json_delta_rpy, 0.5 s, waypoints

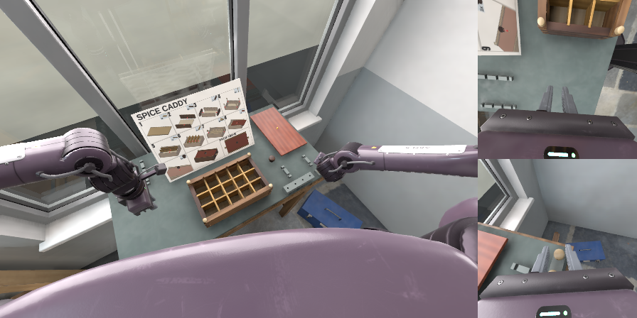R 439 -450 70, 46 -53 -71, -76 -65 0, 31. L 342 239 150, 0 0 -100, -94 -34 0, 17. Base. Camera 123 -11 711, 52 -8 -85, -15 -99 0

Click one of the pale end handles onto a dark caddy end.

{"right": {"position": {"x": -1.9, "y": -1.4, "z": -21.9}}, "left": {"position": {"x": 0.0, "y": 0.0, "z": 0.2}}}
